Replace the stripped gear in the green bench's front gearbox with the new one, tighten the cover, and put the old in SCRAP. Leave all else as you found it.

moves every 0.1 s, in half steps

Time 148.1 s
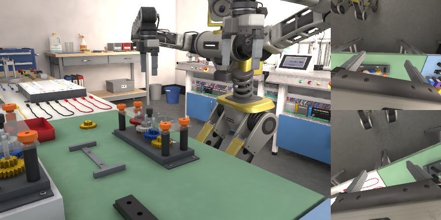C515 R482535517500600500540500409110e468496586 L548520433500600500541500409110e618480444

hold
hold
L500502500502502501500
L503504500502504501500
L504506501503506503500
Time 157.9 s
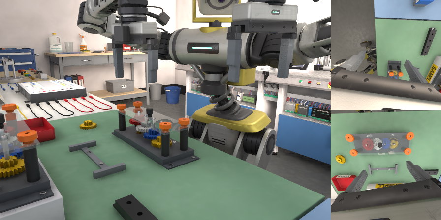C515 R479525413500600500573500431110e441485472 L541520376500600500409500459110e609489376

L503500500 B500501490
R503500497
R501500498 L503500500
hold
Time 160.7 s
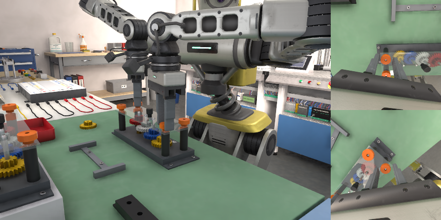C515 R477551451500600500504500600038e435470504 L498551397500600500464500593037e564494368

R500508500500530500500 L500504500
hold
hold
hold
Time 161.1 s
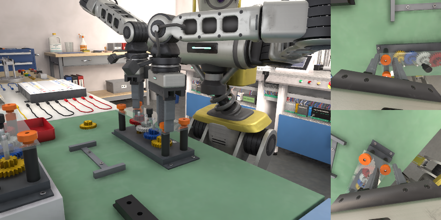C515 R477552451500600500517500599038e436469503 L498552397500600500465500594037e564495368

R500500500500500500462 L500500500500500500462
hold
hold
hold
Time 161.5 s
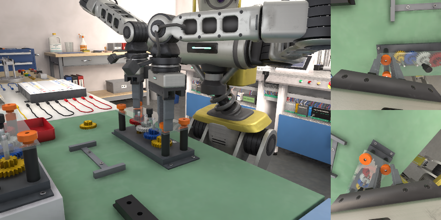C515 R477552451500600500517500599026e436469503 L498552397500600500465500594026e564495368

R499500502500474500500 L500500500503476500500
R499500502500430500500 L500500500503434500500
R499500502502400501500 L500500500502404501500e500488503
R499500502502390501500 L500500500502394501500
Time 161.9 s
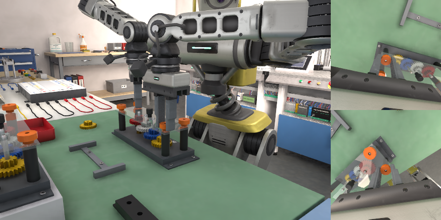C515 R477552451500600500474500596026e434472503 L498552397500600500430500571026e564494368

R500500500500388500500 L500500500502392501500
R498500499500390500500e490520499 L500500500502392501500e502490501
R498500499500390500500 L500500500502394501500
R498500499500390500500 L500500500502394501500
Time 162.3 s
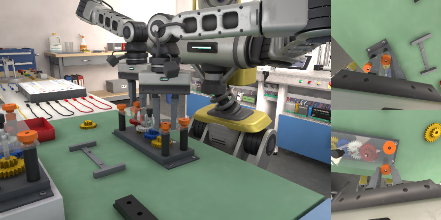C515 R477552451500600500411501546026e431477503 L498552397500600500400500499026e564492369

R501500498500388500500 L500500500502392501500e502486504
R501500498500388500500 L499500502502392501500
R501500498500390500500e495514496 L499500502502394501500
R501500498500390500500 L500500500502394501500
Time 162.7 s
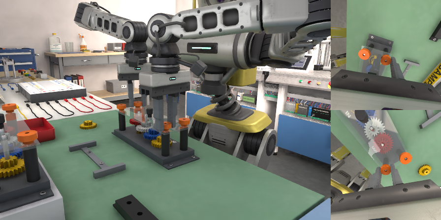C515 R477552451500600500403500475026e429482503 L498552397500600500424501435026e564489369

R501500498500390500500 L500500500502392501500e502486504
R503500497500388500500 L498500499500392500500
R504500498500388500500e495512496 L498500499500394500500
R504500498500390500500 L498500499500394500500
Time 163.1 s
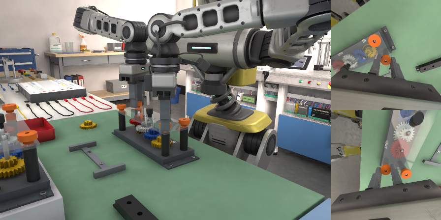C515 R476552451500600500462500407026e428485503 L498552397500600501504501400026e564486370

R503500500500390500500 L498500499500392500500e500482506
R503500500498388499500 L498500499500392500500
R504500501498388499500e497512500 L498500499500394500500
R504500501500388500500 L498500499500394500500
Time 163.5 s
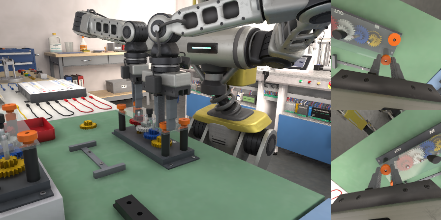C515 R476552451500600500542500409026e427489502 L498552397500600501574500433026e564483371

R504500501501388498500 L498500499500392500500
R504500501501390498500 L498500499500392500500e499480507
R503500503501390498500 L498500499500394500500
R503500503501388498500e498510499 L498500499500394500500
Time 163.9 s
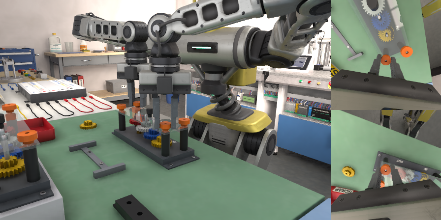C515 R477552450500600500595500470026e426492502 L498552397500600501600500506026e564479373

R503500503501388498500 L500500500500392500500
R503500503501390498500 L500500500500392500500e498478512
R500500503501414498514 L500500500500418500515
R500500503500458500509 L500500500500460500509
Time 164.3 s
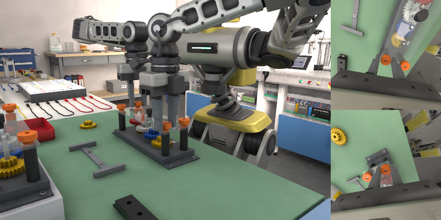C515 R477552450500600500590500544032e426495502 L498552397500600501570499572041e563475375

hold
hold
R500500500501524498500 L501500498500524500500
R500500500501568498500e503488500 L500500500500568500500
